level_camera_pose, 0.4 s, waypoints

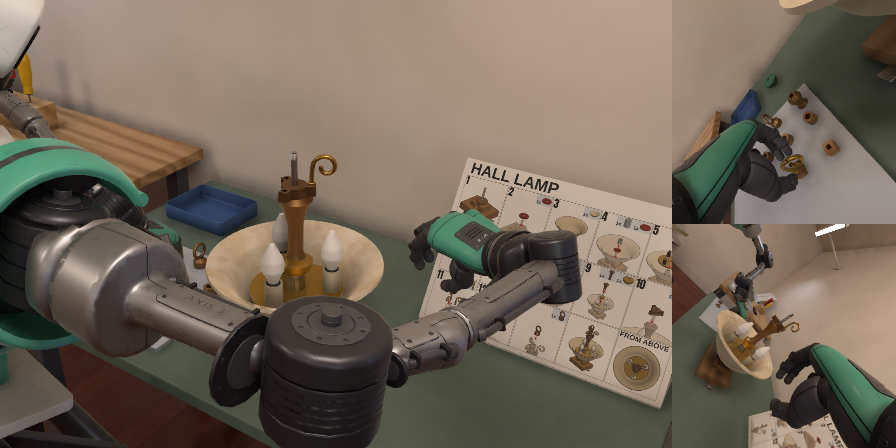R 138 513 826, -10 81 57, -62 -50 60, 28, tips 15 25 124, 24 68 125, 6 69 125, -10 40 66, -21 39 60. L -314 723 1135, -18 98 11, -54 -1 -84, 26, tips 15 -27 125, 24 -67 126, 7 -67 126, -10 -40 66, -21 -39 59. Base. Camera 1504, 1 47 88, 100 -1 0
R535628457490581557438450560028t500500500i500500500m500500500r500500500l500500500 L422681534482598511446499416026t500500500i500500500m500500500r500500500l500500500 B500500500

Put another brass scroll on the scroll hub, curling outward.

R534628456490581557438450560028 L422682534483598511446500416021t500496500i500504500m500503500
